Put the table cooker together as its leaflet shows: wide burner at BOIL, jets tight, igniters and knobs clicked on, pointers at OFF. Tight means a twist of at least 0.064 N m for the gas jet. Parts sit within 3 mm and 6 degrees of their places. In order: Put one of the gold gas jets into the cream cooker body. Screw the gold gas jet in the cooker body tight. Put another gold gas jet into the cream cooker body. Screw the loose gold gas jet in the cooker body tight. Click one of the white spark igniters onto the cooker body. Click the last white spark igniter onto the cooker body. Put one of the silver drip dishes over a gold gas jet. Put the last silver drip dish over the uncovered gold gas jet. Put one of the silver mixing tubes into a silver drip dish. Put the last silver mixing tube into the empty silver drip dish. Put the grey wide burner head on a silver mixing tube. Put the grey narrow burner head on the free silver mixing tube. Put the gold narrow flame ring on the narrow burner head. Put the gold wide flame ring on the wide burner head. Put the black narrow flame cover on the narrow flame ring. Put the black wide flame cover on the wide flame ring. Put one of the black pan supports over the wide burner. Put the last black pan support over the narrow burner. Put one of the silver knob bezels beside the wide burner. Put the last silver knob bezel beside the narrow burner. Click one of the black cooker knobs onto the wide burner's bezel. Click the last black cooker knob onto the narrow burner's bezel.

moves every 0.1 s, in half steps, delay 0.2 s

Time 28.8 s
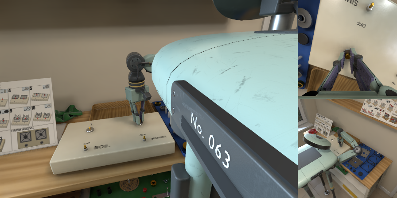C523 R486589404500600501412500453014e575541408

R499500498500610500500e498502501
R497500499500610500500e502500499
R498500501500612500500e500502500
R498500501501610502500e499510506
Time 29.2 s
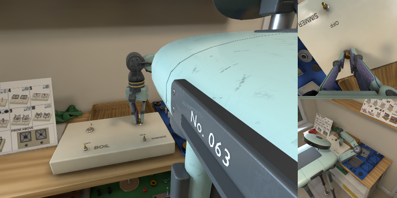C523 R486589404501600500405500531014e575540408

R498500501501610502500e502504503
R498500501501608502500e501500502
R498500501500612500500e500502500
R498500501500612500500e501498497
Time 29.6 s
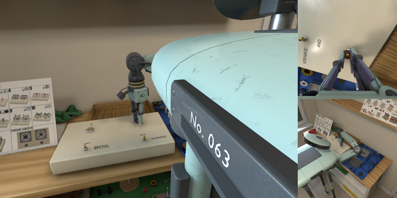C523 R486589404500600500456500590014e575541408

R498500501501612502500e500502500
R500500500503612501500e502498499
R500500500500610500500e500498500
R500500500500610500500e500500500
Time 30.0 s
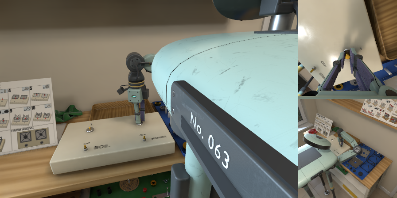C523 R486589404500600500535500594014e575541408

R500500500500610500500e501494497
R500500500500608500500e498500501
R500500500500610500500e499498498
R500500500500610500500e499498498
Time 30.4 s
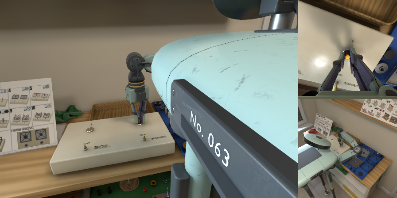C523 R486589404500600500592500540014e575541408

R500500500500608500500e498500501
R502500499500608500500e501494497
R502500499500608500500e499492496
R502500499499604498500e501492494
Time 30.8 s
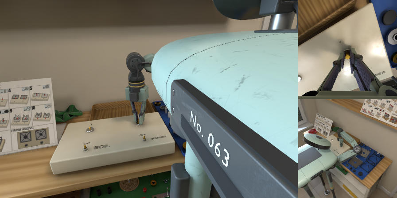C523 R486589404500600500592500462014e575541408

R502500499499566498500e501494497
Re501496497
R501500497500504500500
hold
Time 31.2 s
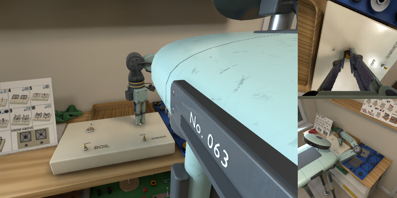C523 R486589404500600500548500412014e575539407

hold
R502498499
R500498500500498500514
R500498500500498500508
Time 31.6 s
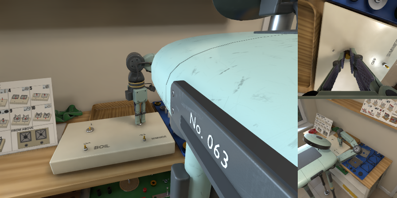C523 R486589404500600501546501411014e575539407

hold
R500500500
R500500500499492498500
R500500500500456500500
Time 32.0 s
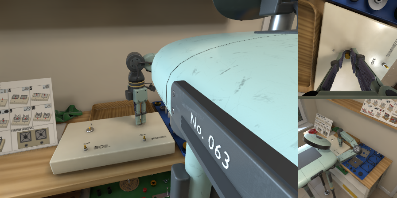C523 R486589404500600501547501412022e575539407

R500500500500414500500
R500500500500392500500e489556530
R500500500499390498500
R500502500500390500500e492526513
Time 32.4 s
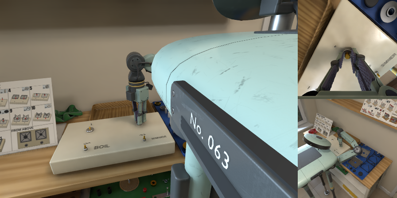C523 R486589404500600500578500437022e575543409

R500502500500390500500e498508504
R502500499500388500500e500498500
R499500498500390500500e501494497
R500500500500390500500e499498498
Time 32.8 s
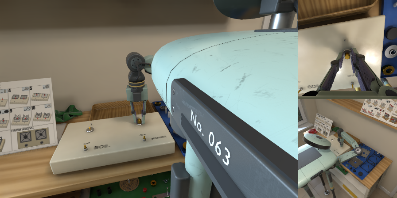C523 R486589404500600500599500513022e573549412

R500500500500392500500e501496497
R500500500500388500500e498506504
R500500500500390500500e500502500
R500500500500390500500e500502500
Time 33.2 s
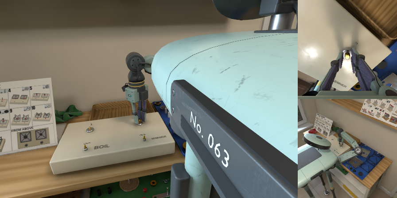C523 R486589404500600500560500580022e573549412

R500500500500390500500e502498499
R500500500500388500500e502494499
R500502500500390500500e500500500
R500500500500388500500e503496498
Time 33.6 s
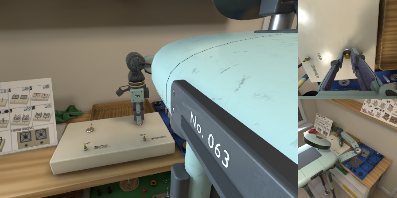C523 R486589404500600500484500599022e573549412

R500500500500390500500e499508503
R500500500500390500500e500502500
R500500500500392500500e498502501
R500498500500392500500e500496500
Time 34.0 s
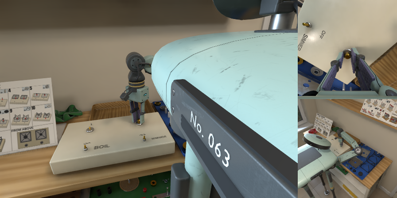C523 R486589404500600500417500556022e573549412

R500500500500388500500e501494497
R500502500500392500500e500500500
R500500500500392500500e501496497
R500498500500392500500e497506502
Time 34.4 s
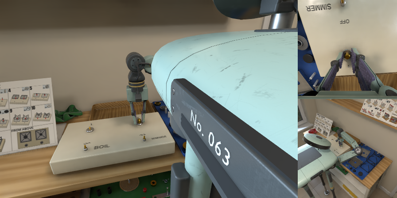C523 R486589404500600500402500479022e573549412

R500500500500388500500e498500501
R500500500500390500500e496510505
R500500500500398500500e491526511
R500500500500434500500
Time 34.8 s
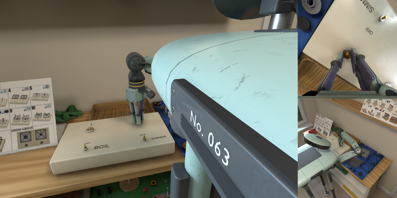C523 R486589404500600500446500416022e573550412

R500500500500474500500
hold
R500500500500500500489
hold
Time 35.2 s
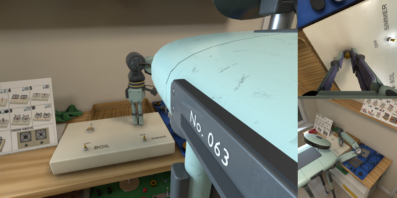C523 R486589404500600500483500401022e572553414

hold
hold
hold
hold
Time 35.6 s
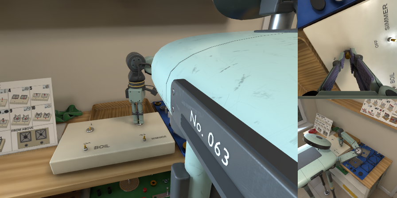C523 R486589404500600500483500402014e572554414

R499500498500544500496
R501500497500590500500
R499500498500610500500
R499500498500610500500e514444474
R499500498500612500500e510450476
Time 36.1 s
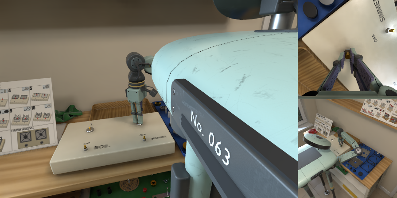C523 R486589404500600500454500411014e573550412

R499500498500610500500e504478488
R499500498498610501500e501498497
R499500498498610501500e502498499
R499500498500610500500e501502502
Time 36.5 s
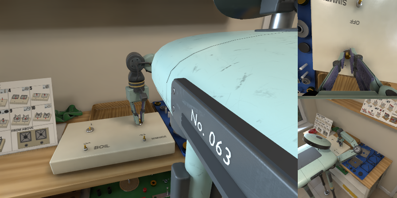C523 R486589404501600501404501472014e575541408

R497500499501608502500e502500499
R497500499501612502500e502500499
R498500501500612500500e501502502
R500500500500612500500e502498499
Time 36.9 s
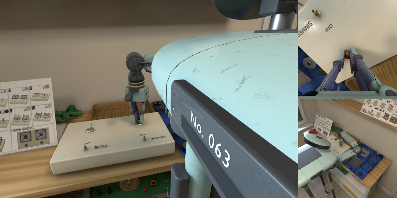C523 R486589404500600500413500549014e575541408

R500500500500610500500e501502502
R500500500501612502500e502498499
R501500502500610500500e502500499
R500500500500612500500e498508504
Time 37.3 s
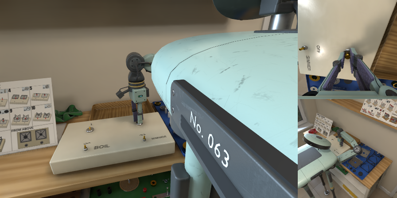C523 R486589404500600500475500597015e575541408

R498500501500612500500e498504501
R500500500500612500500e500500500
R500500500500612500500e498500501
R500500500502612499500e499494498
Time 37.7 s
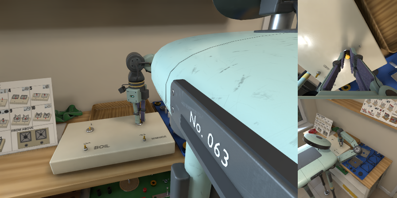C523 R486589404500600500552500586015e575541408

R500500500500610500500e500500500
R500500500500610500500e502498499
R502500499499612498500e500500500
R502500499499610498500e498500501
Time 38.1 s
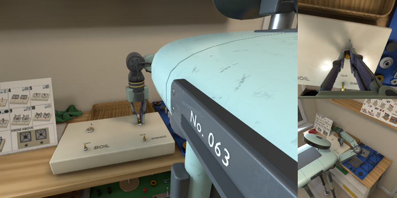C523 R486589404500600500597500522015e575541408

R500500500500610500500e501494497
R500500500500612500500e502480489
R500500500500602500500e501490494
R502500499499564498500
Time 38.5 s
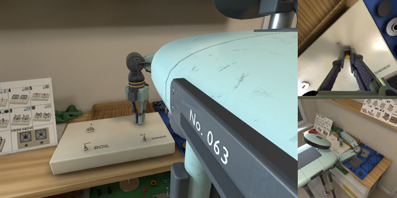C523 R486589404500600500583500444014e575540408

R500500500500526500500
hold
R500500500500500500500
hold
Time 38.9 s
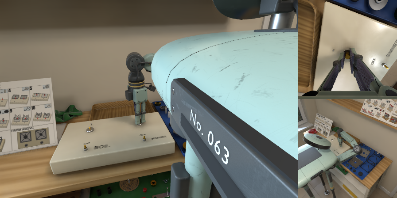C523 R486589404500600500547500412014e575538407

R500500500500508500500
R502500499500518500500
R502500499500524500500
R499500498500524500500e499494496
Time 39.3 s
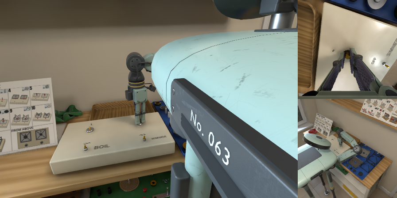C523 R486589404500600500543500410014e575538406

R499500498499516498500
hold
hold
R499500498498500501514
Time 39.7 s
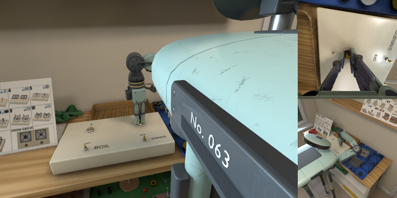C523 R486589404500600500531500405014e576536405

R499500498498500501510
hold
hold
R500498500
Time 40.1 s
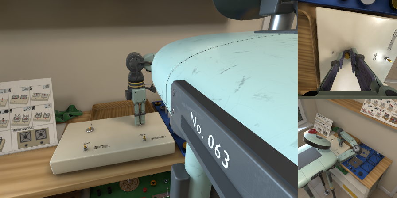C523 R486589404500600500531500405024e575537406

R500488500
R503472501500498500500
R505454504500490500500
R508444512500478500500
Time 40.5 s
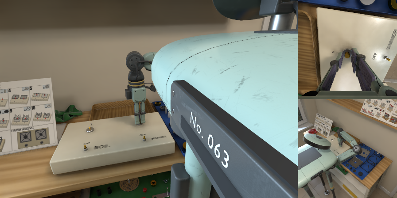C523 R486587404500600500531500405024e575536405

R517458525502454499500
R525484534500432500500e511542519
R530498540500420500500e514558524
R533500541500416500500e514550517
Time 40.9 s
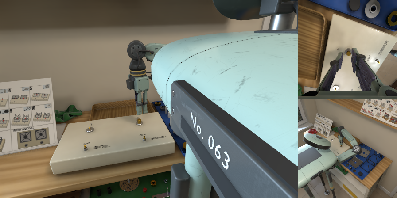C523 R488578407500600500553500415024e576536405

R531500539502416499500e520522501
R530498540502418499500e524500489
R530498540502418499500e520500491
R530498540500416500500e520502491
